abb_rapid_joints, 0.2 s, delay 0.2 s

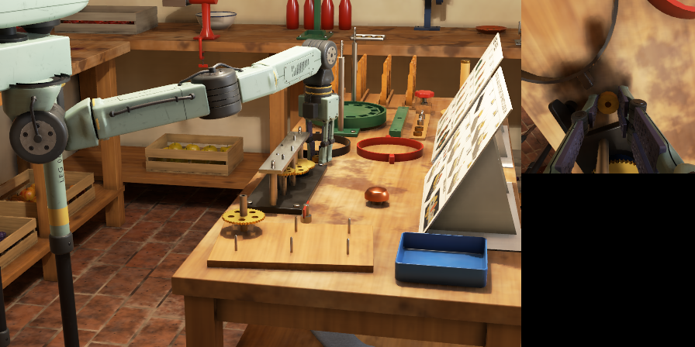R joints -43 98 -92 47 -83 95 2, 502 626 26, 0 0 -100, 100 -4 0, 27. Torso joints 589. Base. Camera 1512 -1152 603, -53 80 -29, 84 55 -1
MoveAbsJ [-42.8,98.3,-91.5,46.5,-82.9,94.6,2.0], vmax, fine, tool0;
g_MoveTo 27.0;
Set_torso [588.5];
Set_base [0.0,0.0,0.0];

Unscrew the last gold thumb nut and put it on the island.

MoveAbsJ [-42.6,98.0,-91.7,46.9,-83.0,94.2,2.2], vmax, fine, tool0;
g_MoveTo 0.3;
Set_base [-0.2,-0.1,0.0];
